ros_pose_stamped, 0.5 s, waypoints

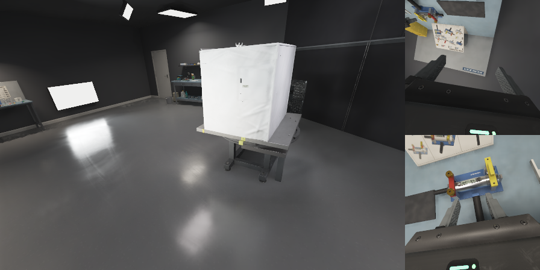R 565 -116 148, 70 -15 -69, -21 -98 0, 56. L 395 530 388, 77 -44 -45, 50 87 0, 110. Base. Camera -359 -59 746, -84 -36 -41, -37 93 -6
right_pose: {position: {x: 0.5654, y: -0.1161, z: 0.1483}, orientation: {x: 0.915, y: -0.097, z: 0.389, w: 0.040}}
right_gripper: {position: 0.0559}
left_pose: {position: {x: 0.3952, y: 0.5299, z: 0.3881}, orientation: {x: 0.220, y: 0.824, z: -0.135, w: 0.505}}
left_gripper: {position: 0.1098}
base: {forward: 0.0000, left: 0.0000, turn_left: 0.000}

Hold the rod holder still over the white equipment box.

finished: true
